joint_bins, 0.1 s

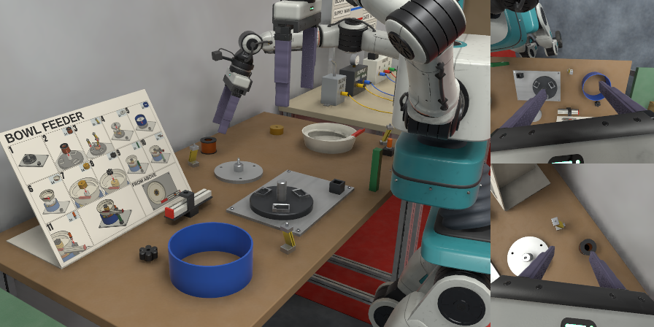R joints 97 18 -101 53 -78 66 -2, 680 -106 106, 28 22 -93, 60 -80 -1, 85. L joints 3 127 34 108 -42 106 -144, 294 327 364, 0 0 -100, 0 100 0, 128. Torso joints 325. Base. Camera -35 1279 640, 38 -84 -39, -91 -42 0

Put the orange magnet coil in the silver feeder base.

125 121 124 117 122 122 148 169 128 128 128 128 128 128 128 255 128 128 128 128
